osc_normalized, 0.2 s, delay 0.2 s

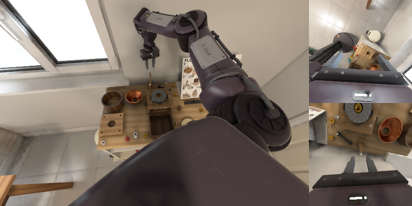R 622 -419 225, 0 0 -100, 26 97 0, 34. L 443 220 522, 0 0 -100, 98 -17 0, 110. Base. Head -39 56. Camera 112 -46 719, 43 -35 -83, -63 -78 0

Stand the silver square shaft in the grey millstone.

[-0.001, 0.009, -0.043, 0.000, 0.000, 0.000, 0.37, 0.000, 0.000, 0.000, 0.000, 0.000, 0.000, -1.00, 0.000, 0.000, 0.000, 0.000, 0.000]
